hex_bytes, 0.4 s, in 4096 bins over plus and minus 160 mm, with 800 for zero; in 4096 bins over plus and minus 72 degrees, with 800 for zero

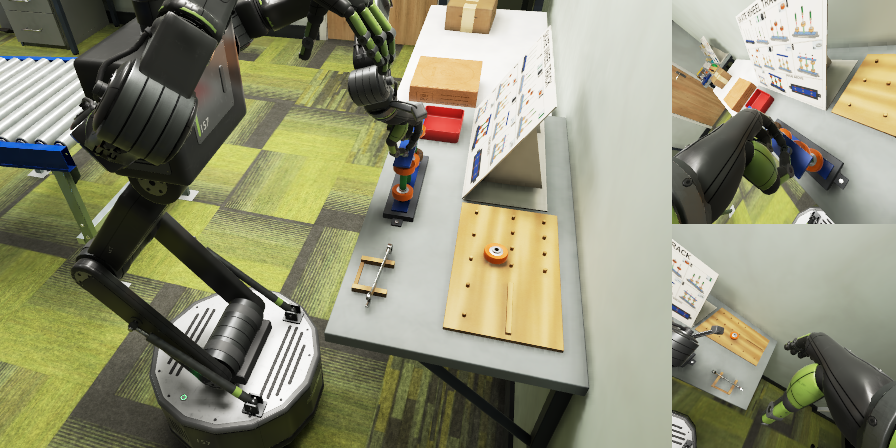R 3 317 707, 0 100 0, 96 0 -27, 96, tips 15 -12 123, 21 106 124, 4 106 125, -13 107 122, -28 104 102. L 127 651 952, 0 100 -1, -67 0 -74, 3, tips 17 -34 106, 18 -58 108, 7 -45 63, -11 -43 56, -22 -42 51. Base. Camera 1599, -2 67 75, 100 3 0

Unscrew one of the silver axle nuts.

7F98058028008008000008008008008008008008008008008008008008008008007FA8227FF80280A50BF967ED84D8227F37B4822800800800800800800800800800800800800
